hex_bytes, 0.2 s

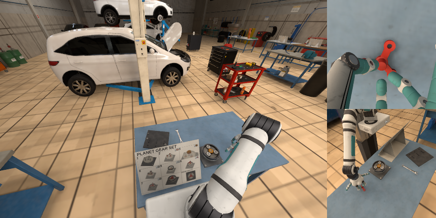R 615 833 515, 0 100 0, -2 0 100, 24, tips 0 -20 145, 112 -36 130, 11 16 145, -12 17 145, -111 -36 130. Base. Camera 883, 0 63 78, 100 0 0

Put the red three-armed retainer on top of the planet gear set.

800800800800800800CEC8007BF82B8277F47E683084482A7DC83882A7DE7F97D8800800800
